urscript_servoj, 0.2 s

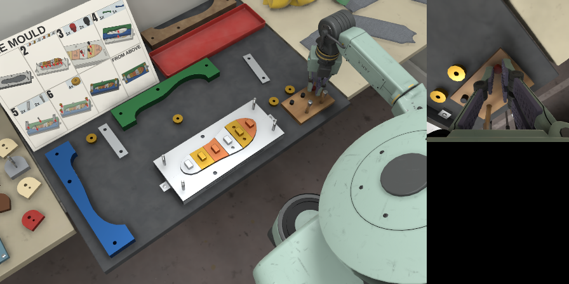R joints 98 102 -86 93 -78 93 41, 569 -412 35, 0 0 -100, -70 -71 0, 12. Torso joints 580. Base. Camera 143 312 1038, 39 -31 -87, -60 -80 2
servoj([1.7079, 1.7767, -1.5055, 1.6301, -1.3616, 1.6227, 0.7161])
rq_move(230)
set_torso([0.580])
set_base([0.000, 0.000, 0.0000])

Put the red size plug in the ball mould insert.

servoj([1.7072, 1.7859, -1.4969, 1.6246, -1.3523, 1.6315, 0.7139])
rq_move(255)
set_base([0.000, 0.000, -0.0001])
